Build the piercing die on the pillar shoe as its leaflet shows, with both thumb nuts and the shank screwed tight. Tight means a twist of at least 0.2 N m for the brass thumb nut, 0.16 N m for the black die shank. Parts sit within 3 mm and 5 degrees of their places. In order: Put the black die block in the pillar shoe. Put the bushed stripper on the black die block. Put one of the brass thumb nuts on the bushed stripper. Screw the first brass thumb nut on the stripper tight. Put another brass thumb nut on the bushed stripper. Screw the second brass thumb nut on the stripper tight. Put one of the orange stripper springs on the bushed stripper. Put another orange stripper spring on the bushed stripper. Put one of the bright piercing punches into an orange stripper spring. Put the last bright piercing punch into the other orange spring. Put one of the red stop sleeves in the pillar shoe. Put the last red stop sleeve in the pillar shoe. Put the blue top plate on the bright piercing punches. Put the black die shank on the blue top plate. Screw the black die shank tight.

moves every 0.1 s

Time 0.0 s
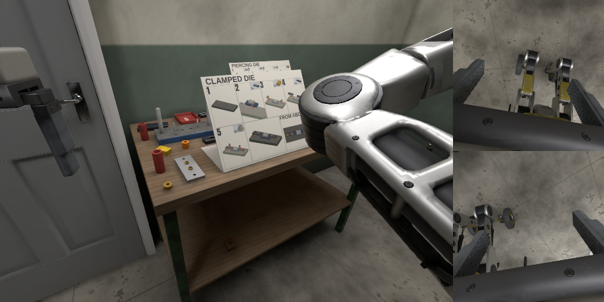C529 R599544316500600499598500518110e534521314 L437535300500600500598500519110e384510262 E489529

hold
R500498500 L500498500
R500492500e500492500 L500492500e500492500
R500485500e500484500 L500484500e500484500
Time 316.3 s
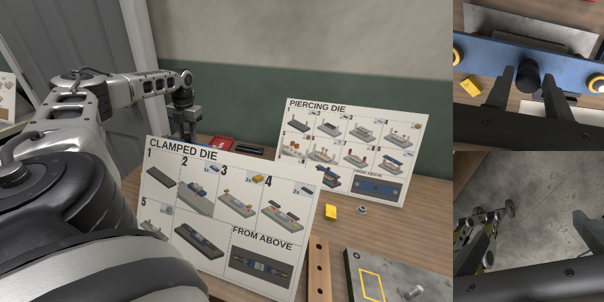C536 R620542180500600499561500420110e588519237 L464598407500600500595500470038e432534343 E552536

L500500501500443499500
L499500500500443500500
L500500500500444500500
L500500500500444500500
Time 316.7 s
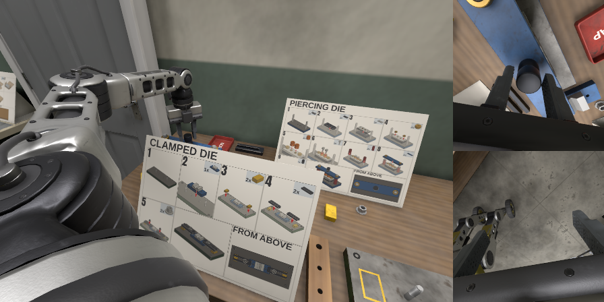C536 R620542180500600499561500420110e588519237 L464598407500600500586500551038e432534343 E552536

L500500500500444500500
L500500500500444500500
L500500500500444500500
L499500500500448500500
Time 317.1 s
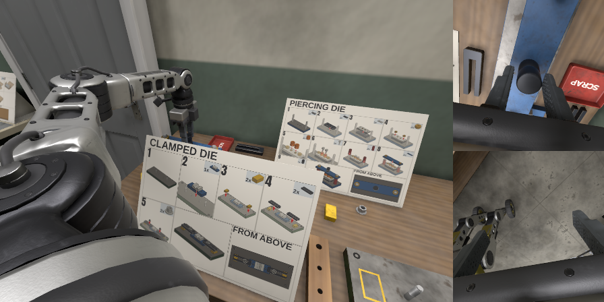C536 R620542180500600499561500420110e588519237 L464598408500600500521500598038e432535343 E552536

L500500500500467500500
Le499496499
L500500500500498500500
hold
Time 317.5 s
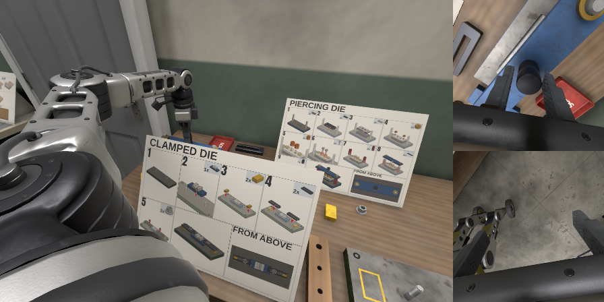C536 R620542180500600499561500420110e588519237 L464598408500600500491500600038e432534343 E552536

L500500500
L500500500500500500462
hold
hold
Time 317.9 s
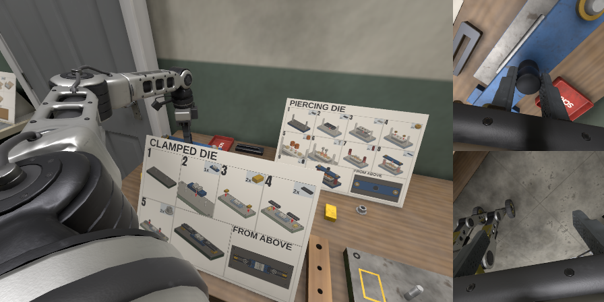C536 R620542180500600499561500420110e588519236 L464598408500600500491500600029e432534343 E552536

hold
L500500499500504500500
L500500499500522500500
L500500500500541500500
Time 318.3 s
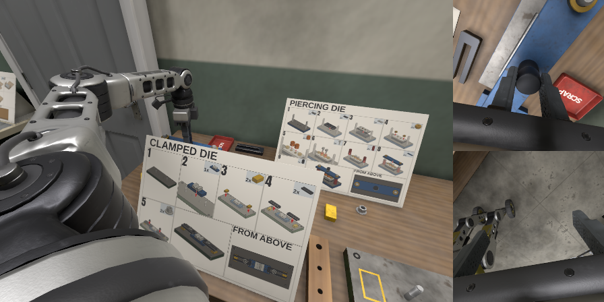C536 R620542180500600499561500420110e588519236 L464598408500600500512500599029e432534343 E552536

L501500500500550500500
L501500500500552500500
L501500499500552500500
Re500500499 L501500499500552500500e500497500
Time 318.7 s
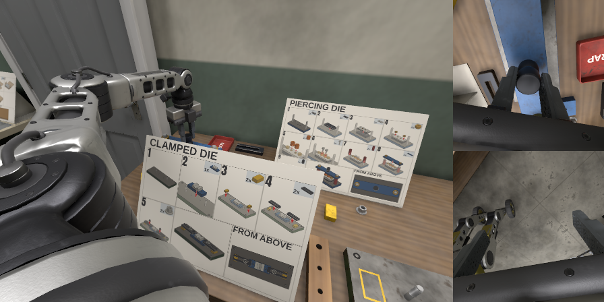C536 R620542180500600499561500420110e588519236 L464598407500600500578500563029e432535343 E552536

L501500499500552500500
L501500499500552500500
L500500499499552500500
L500499498499552500500
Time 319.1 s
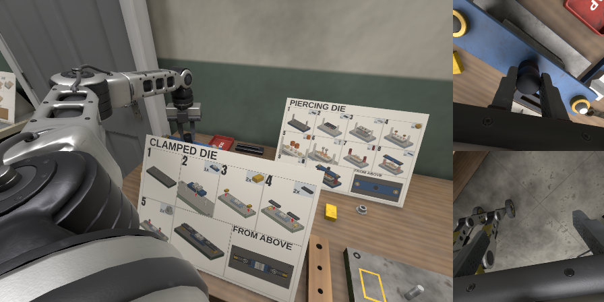C536 R620542180500600499561500420110e588519236 L464598407500600500600500491029e432534343 E552536

L500499498500552500500
L500499499500551500500
L500499499499543500500
L500499499499534500500
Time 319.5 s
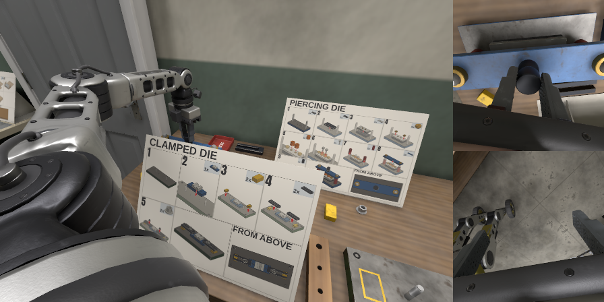C536 R620542180500600499561500420110e588519236 L464598407500600500572500430029e432534343 E552536

L500499499500530500500
L500499499500530500500
L500499500500530500500
L500499500500530500500
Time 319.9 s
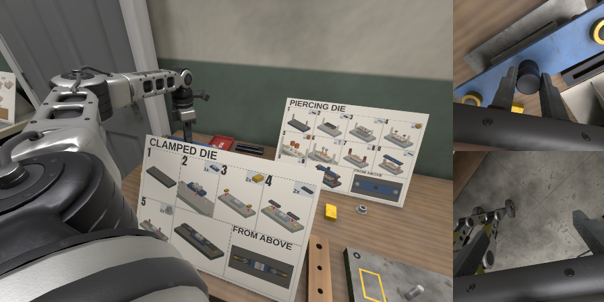C536 R620542180500600499561500420110e588519236 L464598407500600500536500407029e432535343 E552536

L499499500500530500500e501497501
L499499500500529500500
L500499500500519500500
hold
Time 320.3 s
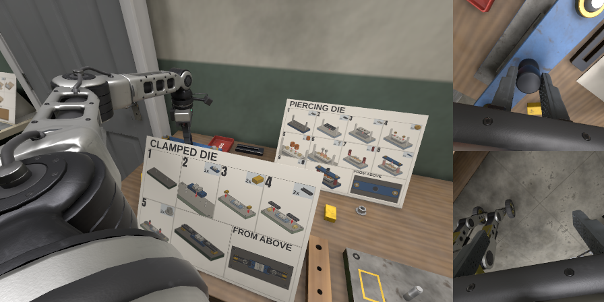C536 R620543180500600499561500420110e588519237 L464599407500600500506500400029e432535344 E552536

hold
hold
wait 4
L501499500500502500515
hold
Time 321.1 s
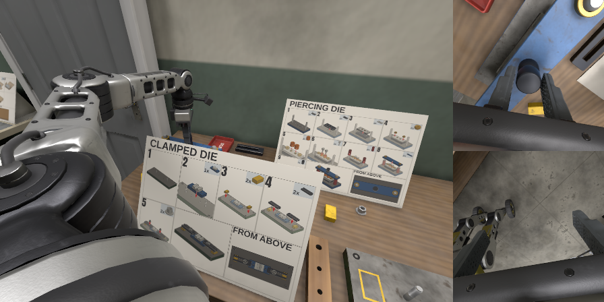C536 R620543180500600499561500420110e588519237 L464599408500600500505500400044e432535344 E552536

hold
hold
hold
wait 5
L499500500
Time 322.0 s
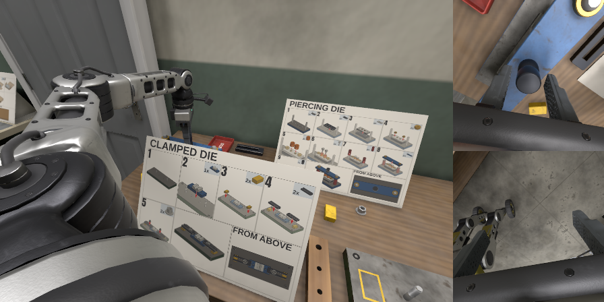C536 R620543180500600499561500420110e588519237 L464599408500600500504500400044e432535344 E552536

L499501500
hold
hold
hold
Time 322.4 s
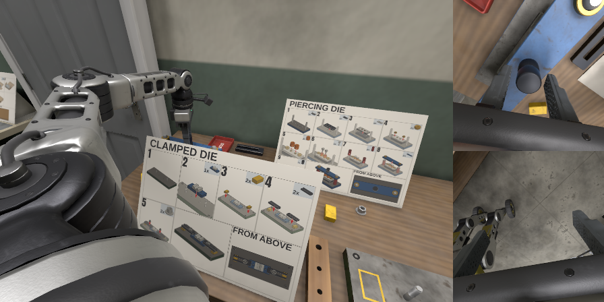C536 R620543180500600499561500420110e588519237 L464599408500600500504500400044e432535344 E552536

L500495499
L500488498
L500478494
L500470489
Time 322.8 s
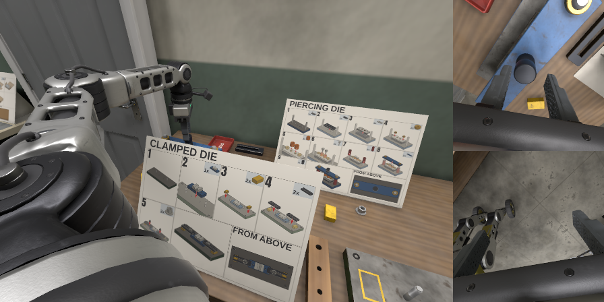C536 R620543180500600499561500420110e588519237 L464592406500600500504500400044e430534343 E552536

L500464481
L501462474
L501465473
L500469477499500500526
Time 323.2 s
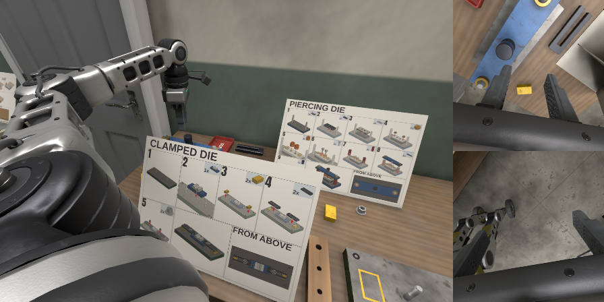C536 R620543180500600499561500420110e588519237 L464577396500600500504500400044e423534338 E552536

L500478484
L500487491
L500494496
L500498498500500500500
